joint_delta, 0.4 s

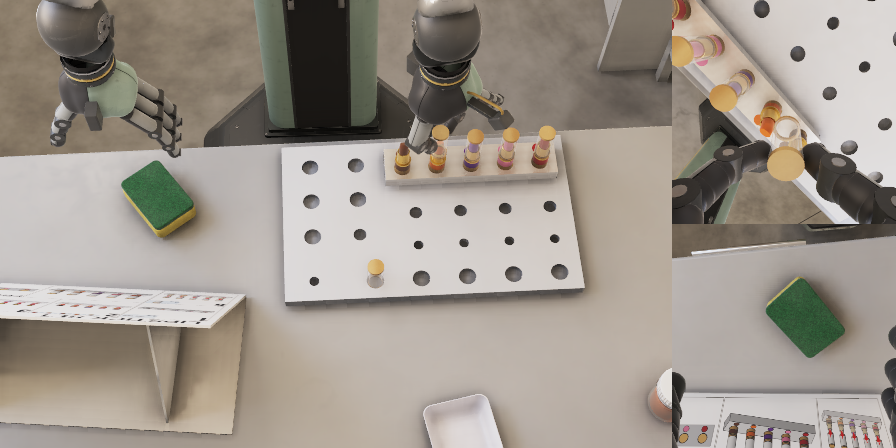R joints -34 142 36 124 -57 28 73, 450 -251 1077, 0 0 -100, 0 100 0, 126, tips 0 -75 145, 23 74 147, 0 74 147, -23 74 147. L joints 125 33 -118 120 -71 23 -52, 450 164 1054, -3 4 -100, 71 -70 -5, 17, tips 0 20 145, 23 -88 141, 0 -15 146, -23 -92 138. Torso joints 763. Base. Camera 1197 31 2255, -46 0 -89, 3 100 -2

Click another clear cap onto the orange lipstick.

L501519507543498494525485t500496499i500495496m500506498r500499500 B500500500
